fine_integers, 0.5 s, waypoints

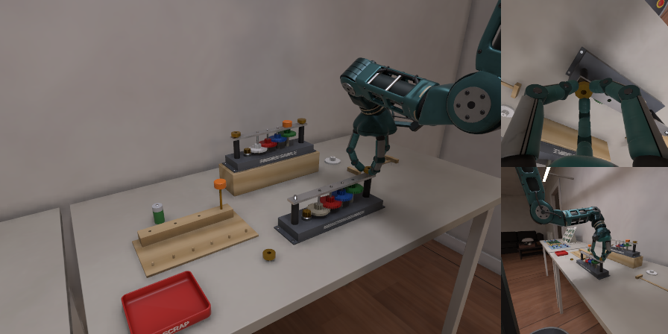R 411 -58 910, 0 0 -100, -12 99 0, 20, tips 0 -19 151, 15 9 151, -16 9 151. Base. Camera -151 546 1257, 83 -39 -40, -44 -90 -3
41050,-5758,91023,1942,-31313,28,1999,0,-1881,15144,1479,854,15067,-1645,950,15127,0,0,0

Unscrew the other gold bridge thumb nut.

41053,-5761,91116,10250,-29656,50,1587,0,1018,13296,-1721,-1146,12358,1777,-1063,12317,4,1,-2
